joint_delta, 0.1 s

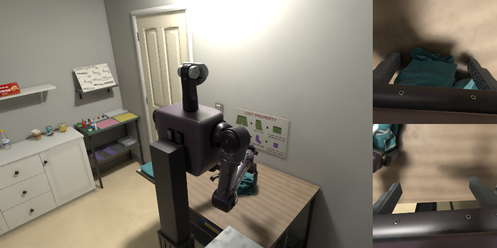R joints -12 -5 -14 118 -23 -109 34, 361 -103 231, 0 0 -100, 0 -100 0, 110. L joints 2 5 -26 74 -16 -68 12, 415 79 17, 8 -4 -100, 50 87 0, 110. Torso joints 945. Base. Camera -675 -740 1100, 63 67 -39, 71 -70 -7

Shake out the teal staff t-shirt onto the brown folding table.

L502500497490503508499500
